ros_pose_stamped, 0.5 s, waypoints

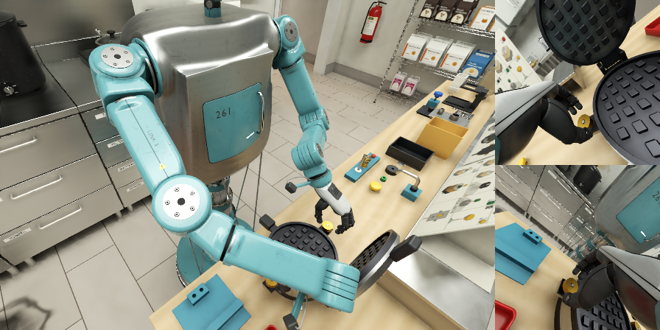R 442 -155 894, -7 2 -100, -99 15 7, 40, tips 15 19 124, 22 74 125, 4 75 125. L 449 81 896, 7 0 -100, -98 -21 -7, 41, tips 15 -19 125, 21 -75 125, 4 -74 126. Base. Camera 578 -392 1495, -53 52 -67, 68 73 4
right_pose: {position: {x: 0.4422, y: -0.1555, z: 0.8945}, orientation: {x: 0.652, y: -0.757, z: -0.028, w: 0.021}}
right_gripper: {position: 0.0404}
right_thumb: {thumb_x: 0.0152, thumb_y: 0.0190, thumb_z: 0.1243}
right_index: {index_x: 0.0217, index_y: 0.0742, index_z: 0.1253}
right_middle: {middle_x: 0.0041, middle_y: 0.0747, middle_z: 0.1251}
left_pose: {position: {x: 0.4488, y: 0.0810, z: 0.8956}, orientation: {x: -0.777, y: 0.628, z: -0.026, w: 0.023}}
left_gripper: {position: 0.0406}
left_thumb: {thumb_x: 0.0153, thumb_y: -0.0189, thumb_z: 0.1245}
left_index: {index_x: 0.0215, index_y: -0.0746, index_z: 0.1253}
left_middle: {middle_x: 0.0037, middle_y: -0.0745, middle_z: 0.1257}
base: {forward: 0.0000, left: 0.0000, turn_left: 0.000}

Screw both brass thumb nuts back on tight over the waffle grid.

right_pose: {position: {x: 0.4427, y: -0.1565, z: 0.8891}, orientation: {x: 0.703, y: -0.711, z: -0.024, w: 0.025}}
right_gripper: {position: 0.0409}
right_thumb: {thumb_x: 0.0154, thumb_y: 0.0191, thumb_z: 0.1243}
right_index: {index_x: 0.0216, index_y: 0.0743, index_z: 0.1253}
right_middle: {middle_x: 0.0041, middle_y: 0.0742, middle_z: 0.1250}
left_pose: {position: {x: 0.4467, y: 0.0815, z: 0.8893}, orientation: {x: -0.894, y: 0.446, z: -0.012, w: 0.032}}
left_gripper: {position: 0.0401}
left_thumb: {thumb_x: 0.0156, thumb_y: -0.0194, thumb_z: 0.1245}
left_index: {index_x: 0.0214, index_y: -0.0741, index_z: 0.1260}
left_middle: {middle_x: 0.0037, middle_y: -0.0744, middle_z: 0.1258}
